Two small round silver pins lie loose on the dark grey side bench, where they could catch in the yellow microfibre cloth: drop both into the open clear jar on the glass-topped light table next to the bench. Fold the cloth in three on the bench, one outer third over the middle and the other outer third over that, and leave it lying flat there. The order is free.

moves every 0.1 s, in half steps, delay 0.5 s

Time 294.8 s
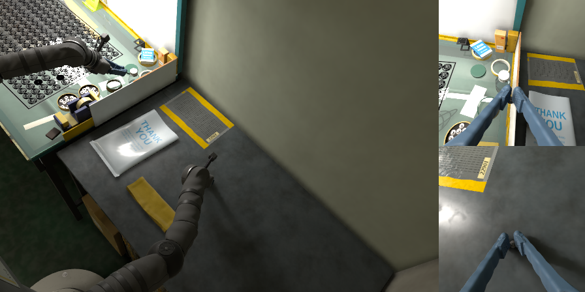C557 R532815412520586547592500460019e499728306 L440764500550575544568498426003e339713425

L497544503494494508500e527506499
L499526501
hold
hold
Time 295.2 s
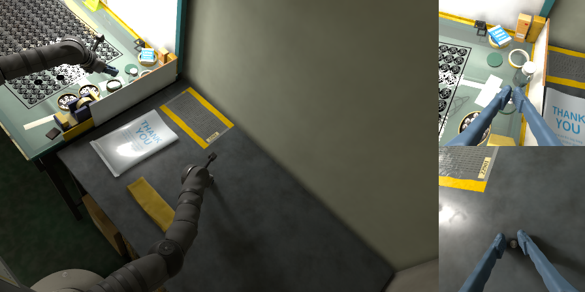C557 R532815412520586546592500460024e498728306 L431775507540581543575498434003e341715425

hold
L501500499500500500518
hold
hold
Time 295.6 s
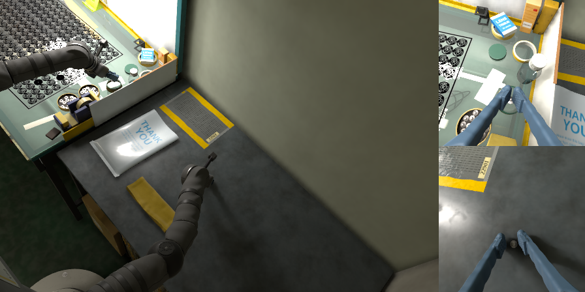C557 R532815412520586546592500460024e498728306 L431783507534584541577500436003e347717424

hold
hold
hold
hold
hold
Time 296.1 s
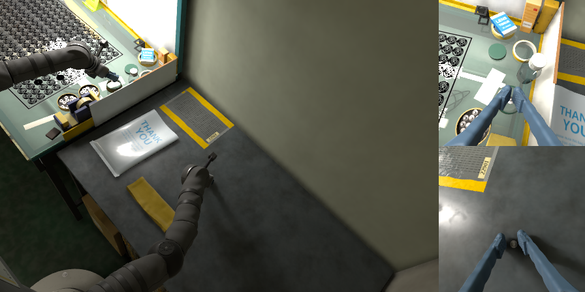C557 R532815412520586547592500460024e498728306 L431783507534584541577500436006e347717424

hold
R505488487500496500503 L501480501503504497500
R505472473500490500508 L503458500507506496500
R503450456501484499500 L504430496512510492500
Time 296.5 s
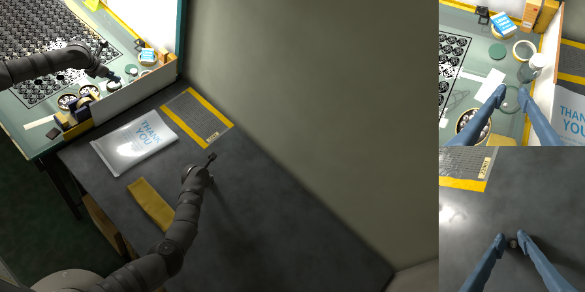C557 R532815412520586547592500460024e498728306 L431783507534584541577500436024e347717424

R500436442501478499514 L512414489513514490500
R501430425501476499500 L532418470512520489500
R502430410500476500506 L557432446510524490500
R503438395500480500500 L577458427509528492500
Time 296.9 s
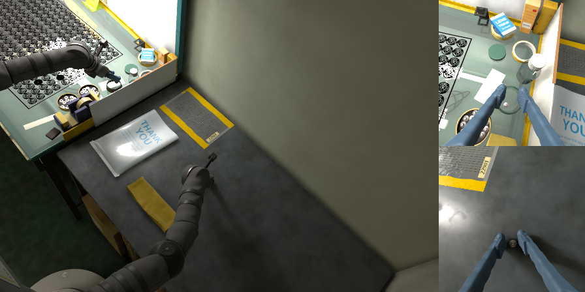C557 R532814411520586547592500461024e499728306 L431781507536584541576500435024e346717424

R503446390499482501506 L588480419506528494500e510496502
R504452386499486501500 L594496413503528494500e523500501
R504452386499488501506 L596502412502528496500
R503454384499490501500 L594506410502526496500
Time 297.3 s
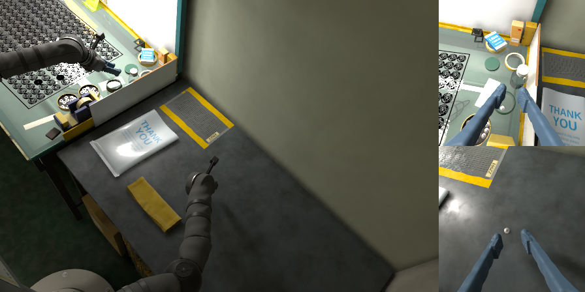C557 R532803400515585550596499473043e510720292 L434767503544578544570501428024e339713425

R503454384501492501504 L593510412502526496500
R506456384501494501500 L593516412500524497500
R506456384501496501500 L591522413499522496500
R504454386503498500500 L590532415499520499500
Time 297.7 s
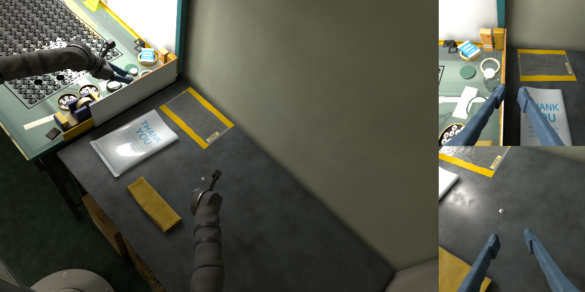C557 R533793380511585551598498483055e519712271 L450763489554575538557501418024e340713425

R504458386504500502500 L588542416497518500500e562518490
R506466390504502502500 L587548417497516500500
R505476398503504503500 L587550420497516500500
R504486417503504503500 L584552420497514500500
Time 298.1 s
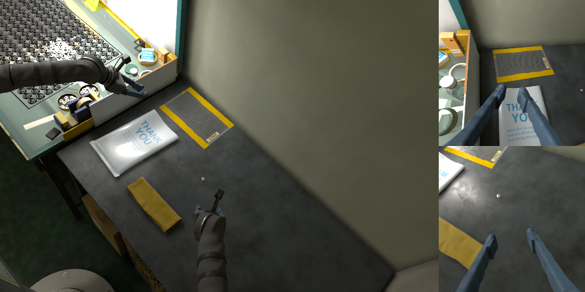C557 R534785360509585552599498487060e522707249 L466765473561573530544501410024e347715424

R505494435 L584552420497514500500
R502498462501502501500 L584552420497512500500
R500500483 L584552420499510499500
L584552420500510500500
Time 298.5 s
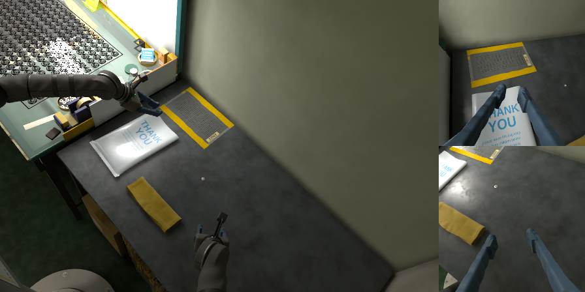C557 R535779342509584554599498487060e519704226 L480771460564574523534499406024e358718423

L585550422500508500500e582522455
L585550422500506500500e585522450
L585550422500506500500e584522443
L584552420501504499500e584526434
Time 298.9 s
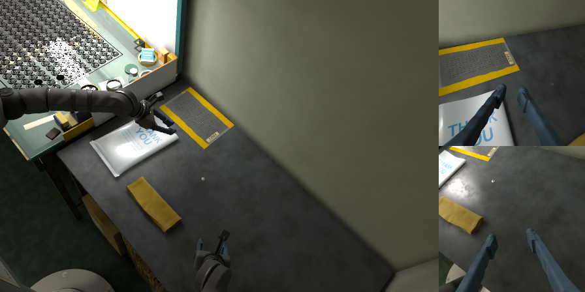C557 R535777329509583556599500484060e514705213 L497782444565574515525498403024e372724418

L583552422e585524427
L575554428503496500500
L567554439503490503500
L554548452503482503500
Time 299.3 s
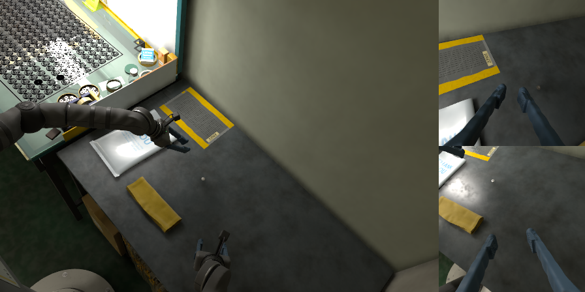C557 R535777329509583555599500484060e514705213 L513791429566574511520497402024e386729410

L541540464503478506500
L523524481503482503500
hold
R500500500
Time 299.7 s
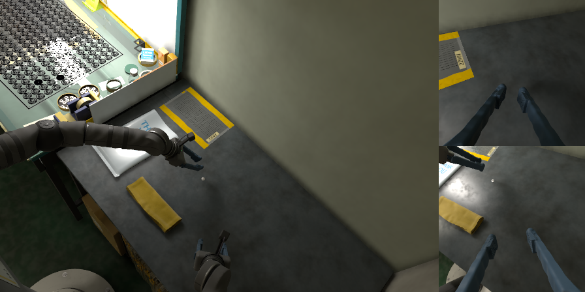C557 R535777329509583555599500484060e514705213 L527801416566574512520498402024e402733398

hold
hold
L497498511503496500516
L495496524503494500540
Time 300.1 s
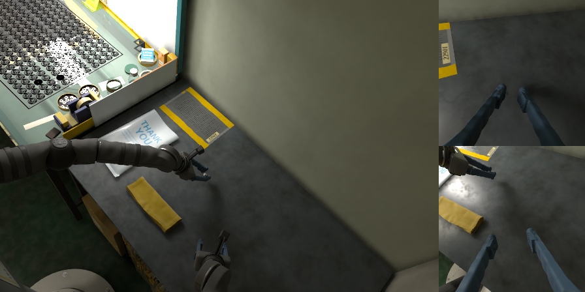C557 R535777329509583555599500484060e514705213 L534807410562576519530499405024e413735383

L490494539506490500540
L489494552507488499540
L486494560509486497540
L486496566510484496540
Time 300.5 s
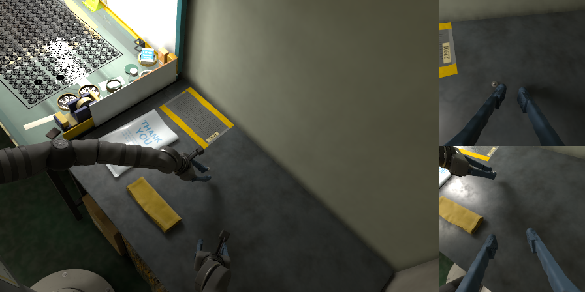C557 R535777329509583555599500484060e514705213 L534807410562576520531500405024e414735383

L484496570510482496529
L484498570511482497516
L484500570511482497500
L486502566511482497500
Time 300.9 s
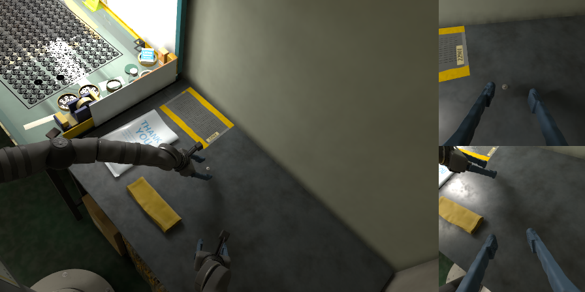C557 R535777329509583555599500484060e514705213 L532806417561574527537503407073e413734383

L487504548509482497500
L494506522504484499500
L497508506504484496500
L500510500506484494500
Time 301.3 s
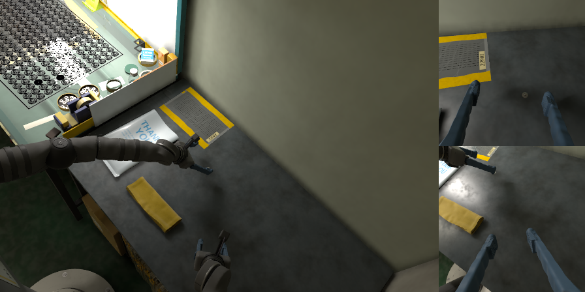C557 R535777329509583555599500484060e514705213 L529805430559571537546508412124e414734383

L501512501509488489500e511514471
L504510502509492489500e506518475
L503512500509496489500e500518483
L503512500507498490500e499516487
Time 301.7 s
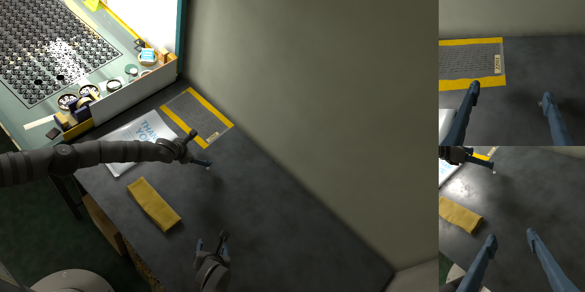C557 R535777329509583555599500484060e514705213 L527806437556569546555510417124e417734377

L501512499507500493500e496514496
L500510500504502496500e493510504
L499510499e491508508
L496510498e494506506
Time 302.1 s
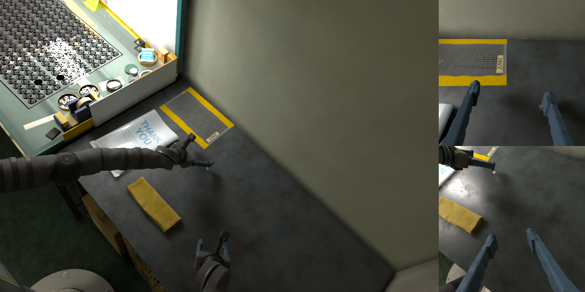C557 R535777329509583555599500484060e514705213 L528808437556563553562511422124e419737372

L496510498e497504500
Le502504493
L496508498498500504500
L496508498498502507500
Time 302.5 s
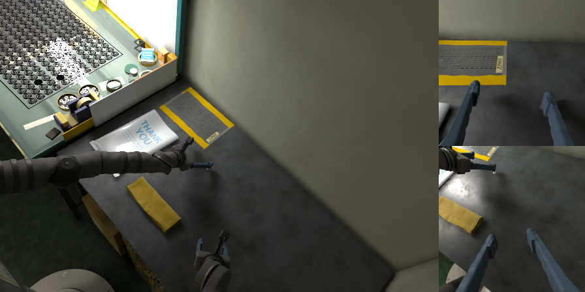C557 R535777329509583555599500484060e514705213 L528810437559559555562511422124e419739371

L494508497497502508500e507498487
L493508498497504508500e509498486
L492508497498504510500
L492508497497504511500
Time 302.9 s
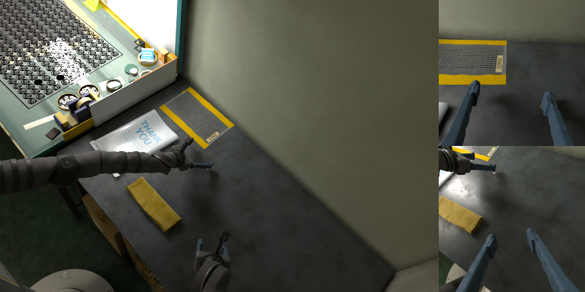C557 R535777329509583555599500484060e514705213 L528810437560559555562510422124e418740372

L489510497495506513500
L487510495494506514500
L485510495493506515500
L482510492493508515500
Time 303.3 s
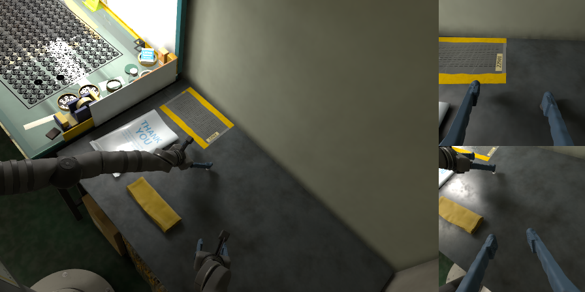C557 R535777329509583555599500484060e514705213 L527811437558562552561509421124e419739370

L483508494494508514500
L485508495495506513500
L492506497498504510500
L494500497
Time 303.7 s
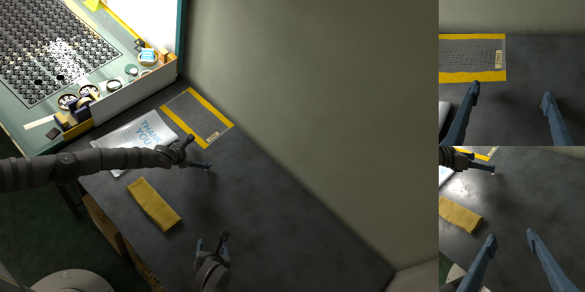C557 R535777329509583555599500484060e514705213 L526811436556567548558510419124e419737372

L496490498e489488527
L496476498501502504469
L503464492
L510462482500502500460
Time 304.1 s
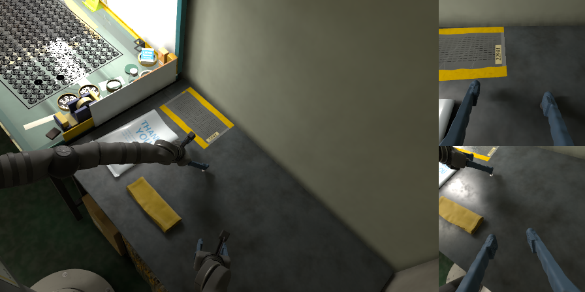C557 R535777329509583555599500484060e514705213 L524811436553573543555509417124e417736377

L518474472497504497460
L521488464496506493460
L525502460493508490471
L528508457493510490471
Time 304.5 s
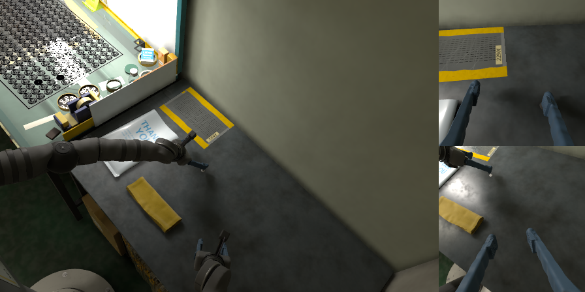C557 R535777329509583555599500484060e514705213 L524809435552574543554511416124e416734380

L527510458493510490500
L524510461495508491490
L518508469496506493500
L515504478497506494500
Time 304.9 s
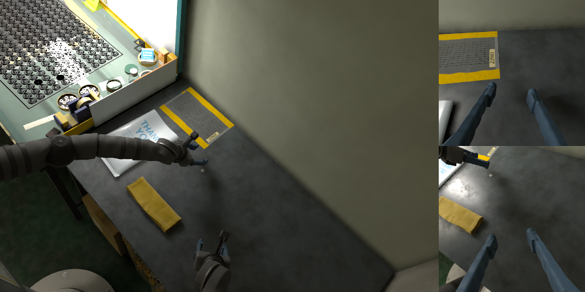C557 R535777329509583555599500484060e514705213 L527804430555573541552508415051e414732384

L509502486
hold
L500502497499500499500
hold
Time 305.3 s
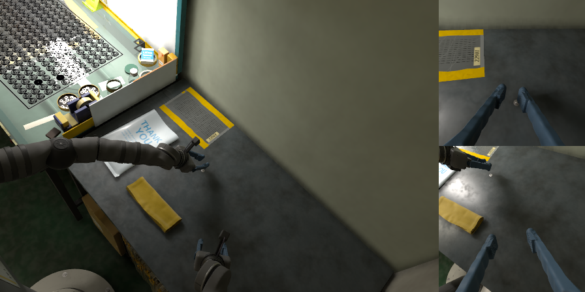C557 R535777329509583555599500484060e514705213 L531806423561571535548502412024e414733383

hold
L500510500500502500500
L500518500500504500500
L501528499500506500500
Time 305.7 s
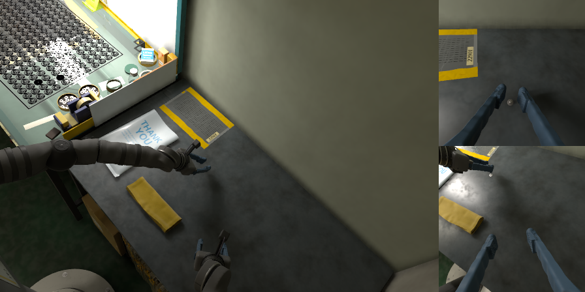C557 R535777329509583555599500484060e514705213 L533807421563571533546501411024e414734382

L503528500500506500500
L501526499
L500522500
L500516500
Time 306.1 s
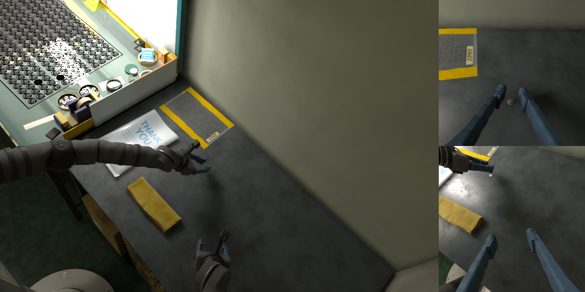C557 R535777329509583555599500484060e514705213 L533808421563571532546500411024e414735382

L500512500501500499485
L500508500
hold
hold
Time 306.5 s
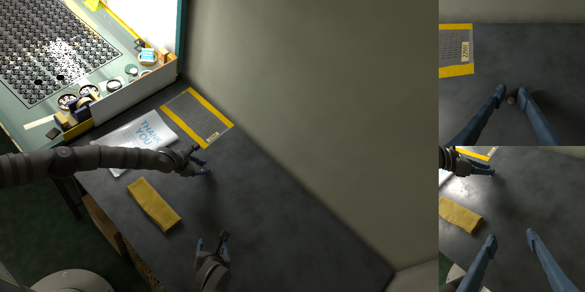C557 R535777329509583555599500484060e514705213 L533812420564571530543500410024e416737377

L500504500500500500491
hold
hold
hold
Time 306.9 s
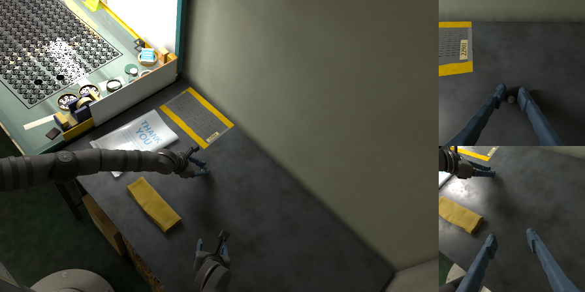C557 R535777329509583555599500484060e514705213 L533814420565570530543500410020e417738374

hold
L497490500497506500500
L496474501496512498500
L490444510497520494500
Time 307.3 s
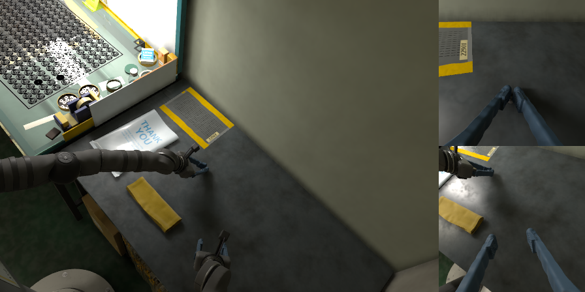C557 R535777329509583555599500484060e514705213 L533814420565570530542500409004e418738373

L478424515497522494500e426468617
L454420536497520494500e412462622
L431428552497516497500
L416438566
L412440570500506503500
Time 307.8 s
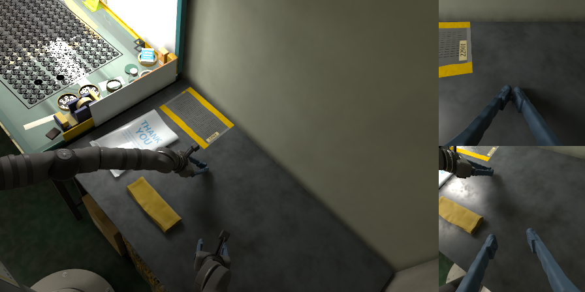C557 R535777329509583555599500484060e514705213 L533813421565570528540499408003e415738378

L413442571500502503500
L412442573501498504500
L410444574500496503500
L410444574500494503500e420458546
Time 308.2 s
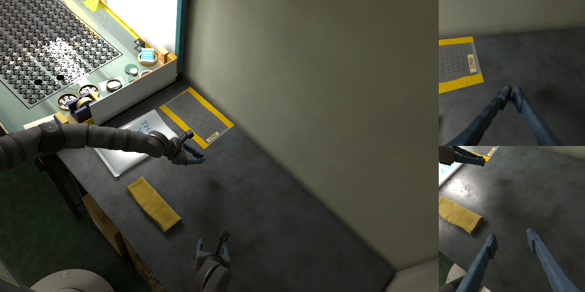C557 R535777329509583555599500484060e514705213 L526800426570568520530498405003e401732398

L410446574498494504500
L413444574500492506500
L413444574501490504500
L413444574500488503500
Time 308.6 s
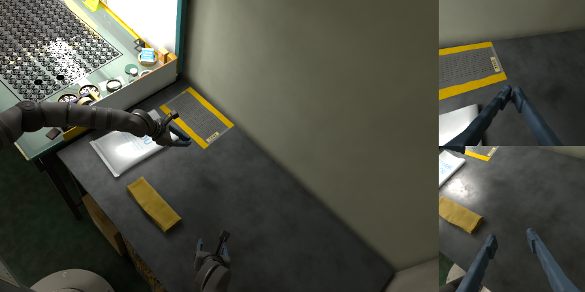C557 R535777329509583555599500484060e514705213 L511790439570569519528498404003e385727412

L412446573500486503500
L413446574499486501500
L410454574499484501500
L409460578497482503500e438472510
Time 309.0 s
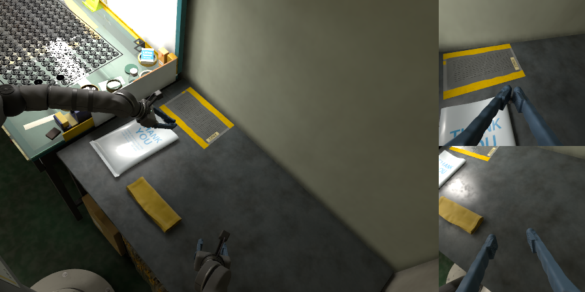C557 R535777329509583555599500484060e514705213 L495780452568570522532499405003e371720419

L405470580497480503500e443474507
L406480581496480504500
L403490581496478504500
L402494582494476506500
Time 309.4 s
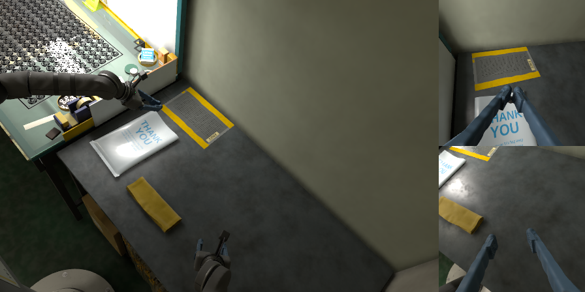C557 R535777329509583555599500484060e514705213 L479770465565571528540500408003e358714423

L402496582494474506500
L403498584494474506500
L404508582494472506500e477492499
L407522577496472507500e486496500
